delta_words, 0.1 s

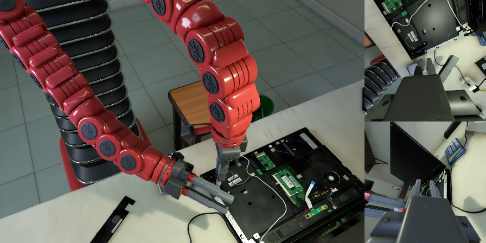R 91 651 327, 88 16 -44, -31 91 -29, 24. L 85 641 400, -2 100 -1, 12 0 -99, 10. Camera 763, -1 75 66, 100 1 0

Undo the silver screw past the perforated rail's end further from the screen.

R right 1 tipaway 0 L down 5 away 1 tipaway 1 ccw 32 close 10
